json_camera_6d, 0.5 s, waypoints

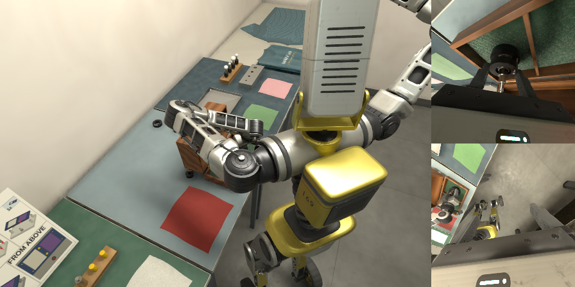R 438 -363 905, 6 68 73, 93 -31 21, 110. L 113 2 1153, -15 27 95, -91 34 -24, 56. Base. Camera 910, -6 -68 -73
{"right": {"position": [0.438, -0.363, 0.905], "rotation": [-0.368, -0.664, 0.651, 0.928, -0.310, 0.207], "gripper": 0.110}, "left": {"position": [0.113, 0.002, 1.153], "rotation": [0.393, 0.900, -0.191, -0.907, 0.344, -0.243], "gripper": 0.056}, "base": [0.000, 0.000, 0.000]}

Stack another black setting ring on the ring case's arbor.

{"right": {"position": [0.438, -0.363, 0.904], "rotation": [-0.367, -0.664, 0.651, 0.928, -0.310, 0.207], "gripper": 0.110}, "left": {"position": [0.113, 0.009, 1.160], "rotation": [0.386, 0.902, -0.192, -0.910, 0.339, -0.237], "gripper": 0.046}, "base": [0.000, 0.000, 0.000]}
